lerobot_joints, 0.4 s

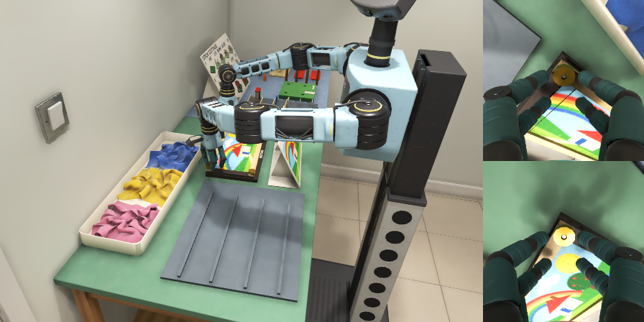R joints 75 44 -88 68 -93 79 -11, 554 -292 51, -5 7 -100, -82 -58 0, 31, tips 19 -24 131, 19 23 131, -19 24 131, -19 -23 131. L joints 83 4 -104 57 -83 74 5, 527 -5 50, -6 -5 -100, 68 -74 0, 32, tips 18 24 131, 19 -24 131, -19 -23 131, -19 23 131. Torso joints 708. Base. Camera 181 1044 798, 19 -81 -56, -97 -24 2
{"right_j1.pos": 74.5, "right_j2.pos": 43.6, "right_j3.pos": -87.6, "right_j4.pos": 67.8, "right_j5.pos": -92.7, "right_j6.pos": 79.0, "right_j7.pos": -11.3, "right_grip.pos": 28, "right_thumb_x.pos": 19.0, "right_thumb_y.pos": -24.1, "right_thumb_z.pos": 131.0, "right_index_x.pos": 18.6, "right_index_y.pos": 23.2, "right_index_z.pos": 131.0, "right_middle_x.pos": -18.6, "right_middle_y.pos": 23.6, "right_middle_z.pos": 130.7, "right_ring_x.pos": -18.6, "right_ring_y.pos": -23.2, "right_ring_z.pos": 130.7, "left_j1.pos": 82.7, "left_j2.pos": 3.7, "left_j3.pos": -104.0, "left_j4.pos": 56.7, "left_j5.pos": -83.3, "left_j6.pos": 73.5, "left_j7.pos": 4.9, "left_grip.pos": 28, "left_thumb_x.pos": 18.5, "left_thumb_y.pos": 23.8, "left_thumb_z.pos": 130.9, "left_index_x.pos": 18.6, "left_index_y.pos": -23.9, "left_index_z.pos": 131.3, "left_middle_x.pos": -18.6, "left_middle_y.pos": -23.2, "left_middle_z.pos": 130.8, "left_ring_x.pos": -18.6, "left_ring_y.pos": 23.1, "left_ring_z.pos": 130.8, "t1.pos": 708.2, "forward.pos": 0.0, "left.pos": 0.0, "turn_left.pos": 0.0}

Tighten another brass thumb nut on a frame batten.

{"right_j1.pos": 77.0, "right_j2.pos": 43.5, "right_j3.pos": -91.6, "right_j4.pos": 67.6, "right_j5.pos": -93.3, "right_j6.pos": 81.1, "right_j7.pos": -70.7, "right_grip.pos": 27, "right_thumb_x.pos": 19.0, "right_thumb_y.pos": -24.0, "right_thumb_z.pos": 131.0, "right_index_x.pos": 18.6, "right_index_y.pos": 23.7, "right_index_z.pos": 130.9, "right_middle_x.pos": -18.6, "right_middle_y.pos": 23.6, "right_middle_z.pos": 130.7, "right_ring_x.pos": -18.6, "right_ring_y.pos": -22.9, "right_ring_z.pos": 130.6, "left_j1.pos": 83.6, "left_j2.pos": 3.8, "left_j3.pos": -105.5, "left_j4.pos": 57.4, "left_j5.pos": -84.9, "left_j6.pos": 68.7, "left_j7.pos": 66.0, "left_grip.pos": 28, "left_thumb_x.pos": 18.4, "left_thumb_y.pos": 23.4, "left_thumb_z.pos": 130.9, "left_index_x.pos": 18.6, "left_index_y.pos": -24.2, "left_index_z.pos": 131.2, "left_middle_x.pos": -18.6, "left_middle_y.pos": -22.8, "left_middle_z.pos": 130.8, "left_ring_x.pos": -18.6, "left_ring_y.pos": 22.7, "left_ring_z.pos": 130.8, "t1.pos": 708.2, "forward.pos": 0.0, "left.pos": 0.1, "turn_left.pos": 0.0}
